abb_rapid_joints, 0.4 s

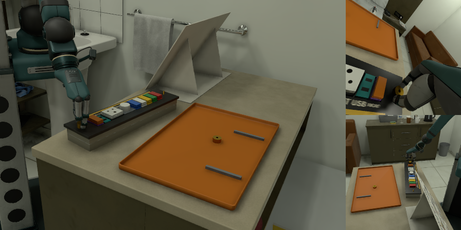R joints 89 17 131 -5 0, 82 -471 66, 0 0 -100, 2 -100 0, 9, tips 15 30 124, 16 63 126, 6 44 70. Torso joints 559. Base. Camera -97 -1274 475, 44 79 -43, 89 -46 6
MoveAbsJ [89.1,17.4,130.5,-5.2,-0.2], vmax, fine, tool0;
g_MoveTo 8.9;
Set_thumb [14.8,29.8,124.3];
Set_index [16.4,62.9,125.6];
Set_middle [6.1,44.3,69.8];
Set_torso [558.9];
Set_base [0.0,0.0,0.0];

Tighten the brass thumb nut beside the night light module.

MoveAbsJ [89.1,17.4,130.5,-5.1,-0.2], vmax, fine, tool0;
g_MoveTo 14.7;
Set_thumb [12.3,26.0,123.5];
Set_index [19.5,66.9,124.8];
Set_middle [6.1,44.3,69.1];
